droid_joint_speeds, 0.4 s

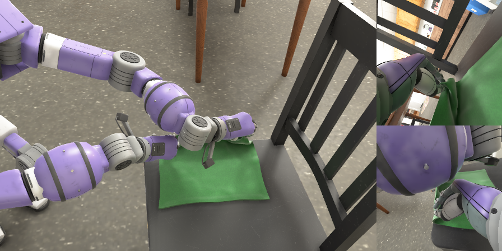R joints 117 -13 -85 56 -91 34 -141, 553 347 521, -48 56 -67, 79 61 -6, 0, tips 16 41 123, 24 54 125, 7 55 124, -10 43 56. L joints 111 42 -65 63 1 -87 59, 726 510 529, -13 63 -76, -67 -62 -40, 0, tips 14 -37 124, 24 -52 125, 7 -53 125, -10 -43 55. Torso joints 6. Camera 980 -135 1221, -41 58 -70, 80 60 2

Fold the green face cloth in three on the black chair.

[-0.11, 0.15, 0.02, -0.03, 0.20, 0.02, -0.33, 1.00, 0.000, 0.000, 0.000, 0.000, 0.000, 0.000, 0.000, 0.000, 0.000, 0.000, 0.000, 0.000, 0.14, -0.50, -0.27, -0.91, -0.02, 0.39, 0.20, 1.00, 0.000, 0.000, 0.000, 0.000, 0.000, 0.000, 0.000, 0.000, 0.000, 0.000, 0.000, 0.000, 0.001]
